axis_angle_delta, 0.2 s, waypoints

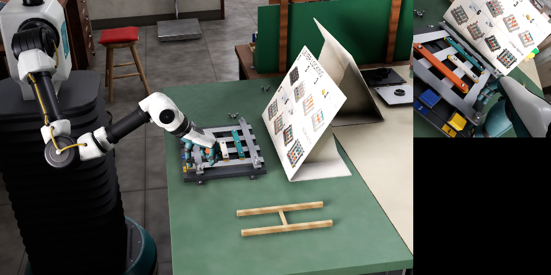R 491 -373 55, 0 0 -100, 99 12 0, 49, tips 15 6 124, 24 71 126, 7 69 126, -10 40 66, -21 39 60. Base. Camera 410 -1617 877, 7 86 -51, 99 -11 -5

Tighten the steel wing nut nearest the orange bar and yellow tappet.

position: -1.4 -0.5 0.1; rotation: 0.01 -0.01 -1.00 10.1; gripper: 2.8; thumb: 0.0 1.4 0.0; index: 0.0 -1.0 0.0; middle: 0.0 -0.8 0.0; ring: 0.0 0.0 0.1; little: 0.0 0.0 0.0
base: 0.0 0.0 0.0
